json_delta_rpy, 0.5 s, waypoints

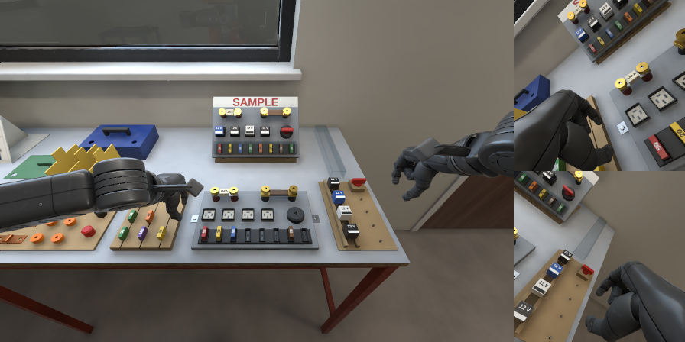R 427 -327 162, 0 0 -100, 100 -1 0, 20, tips 15 23 124, 15 71 126, 6 44 74, -10 41 66, -22 39 59. L 430 190 81, 0 0 -100, -100 0 0, 20, tips 15 -22 124, 15 -72 125, 6 -43 74, -10 -41 66, -22 -39 59. Base. Head 0 40. Camera 102 -1 514, 73 0 -68, 0 -100 0

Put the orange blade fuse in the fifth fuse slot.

{"right": {"position": {"x": -0.6, "y": 0.7, "z": 0.5}, "rotation": {"roll": -0.1, "pitch": 0.0, "yaw": 0.0}, "thumb": {"thumb_x": -0.7, "thumb_y": -0.6, "thumb_z": -0.1}, "index": {"index_x": 0.4, "index_y": -0.3, "index_z": 0.0}, "middle": {"middle_x": -0.1, "middle_y": 0.1, "middle_z": 0.2}, "ring": {"ring_x": 0.0, "ring_y": 0.0, "ring_z": 0.2}, "little": {"little_x": 0.6, "little_y": 0.1, "little_z": -0.5}}, "left": {"position": {"x": 9.6, "y": 99.7, "z": -10.6}, "rotation": {"roll": 0.1, "pitch": 0.0, "yaw": 0.1}, "thumb": {"thumb_x": -0.2, "thumb_y": 0.1, "thumb_z": 0.0}, "index": {"index_x": -0.1, "index_y": -0.4, "index_z": 0.3}, "middle": {"middle_x": -0.1, "middle_y": -0.3, "middle_z": -0.1}, "ring": {"ring_x": 0.0, "ring_y": 0.1, "ring_z": -0.6}, "little": {"little_x": 0.3, "little_y": 0.0, "little_z": 0.1}}, "base": {"forward": -0.1, "left": -0.1, "turn_left": 0.0}}
